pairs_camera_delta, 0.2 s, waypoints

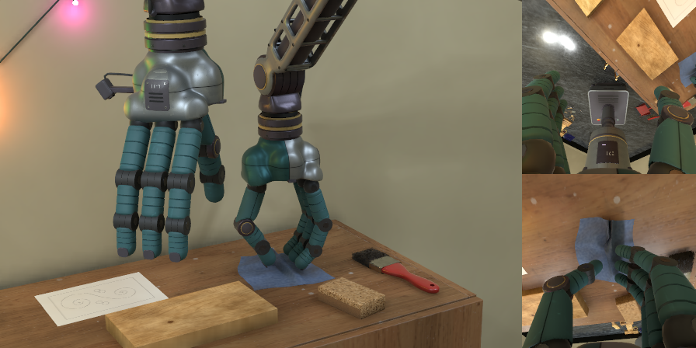R 42 150 1697, 2 96 28, 96 -10 26, 26, tips 0 -29 232, 37 26 235, 0 26 235, -37 26 234. L -108 52 1242, 3 96 28, 30 -28 91, 202, tips 0 120 232, 37 -117 234, 0 -117 234, -37 -117 234. Camera 677, -3 -96 -29

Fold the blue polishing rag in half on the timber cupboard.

R: position x=+1 y=+2 z=-5 grip=-7 thumb thumb_x=+0 thumb_y=+5 thumb_z=+0 index index_x=+0 index_y=-5 index_z=+0 middle middle_x=+0 middle_y=-4 middle_z=+0 ring ring_x=+0 ring_y=-5 ring_z=+0 | L: position x=+0 y=+0 z=+0 rotation rx=+0.1 ry=+0.0 rz=+0.0
